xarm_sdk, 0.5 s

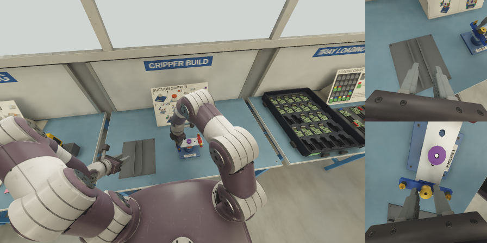R 436 -44 127, 1 2 -100, -90 -43 -2, 31. L 341 256 200, 58 -31 -75, -48 -88 -1, 32. Base. Camera 16 -9 892, 60 -9 -80, -15 -99 0
right.set_servo_cartesian([436.3, -43.9, 127.3, -179.1, 0.6, -64.2])
right.set_gripper_position(284)
left.set_servo_cartesian([341.5, 256.2, 199.6, -179.5, -41.5, -29.1])
left.set_gripper_position(291)
base.move(0.0, 0.0, 0.0)

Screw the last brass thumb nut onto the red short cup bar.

right.set_servo_cartesian([435.7, -67.7, 173.7, -179.2, 0.6, -65.1])
right.set_gripper_position(356)
left.set_servo_cartesian([341.6, 256.2, 199.6, -179.4, -41.5, -29.2])
base.move(-0.1, 0.0, 0.0)
